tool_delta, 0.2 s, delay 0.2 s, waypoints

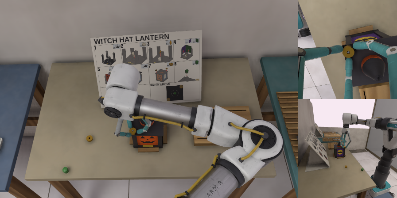R -96 916 473, 0 100 0, 68 0 73, 26, tips 0 -17 197, 21 8 199, -14 12 199. Base. Camera 1048, -4 83 55, 100 4 0

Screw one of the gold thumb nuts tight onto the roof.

R513492471500500484499t500500500i500500500m498500500 B500501500
